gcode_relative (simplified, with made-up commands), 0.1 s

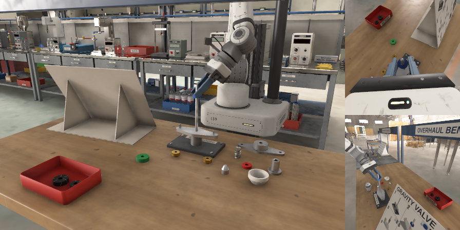R 458 14 199, 45 -51 -73, -75 -66 0, 29. Base. Camera 1275 421 420, -81 -50 -31, -52 85 -1

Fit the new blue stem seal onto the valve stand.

G91 G1 X0.1 Y0.1 Z-2.5 A0.0 B0.0 C0.0 S26.5
